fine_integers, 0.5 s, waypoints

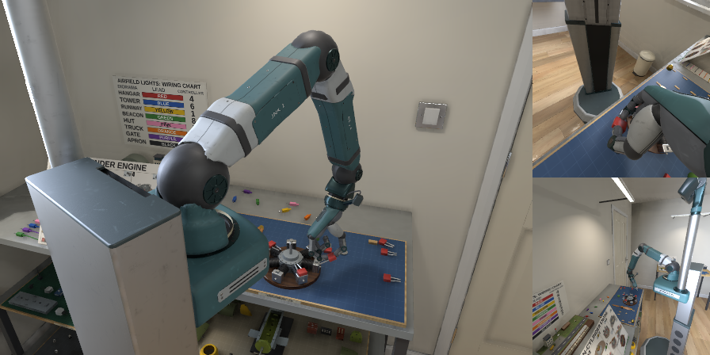R 442 -43 122, -4 -48 -88, -70 64 -32, 8, tips 18 30 107, 18 61 108, 6 44 63. Base. Camera -278 -458 794, 66 59 -47, 66 -75 -1
44245,-4307,12215,10564,-26457,6470,757,1826,2992,10719,1791,6054,10846,647,4446,6328,0,0,0

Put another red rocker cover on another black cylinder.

41975,-1014,12355,612,-29067,9752,0,1811,3305,10401,1942,5264,10517,646,4396,6391,0,1,1
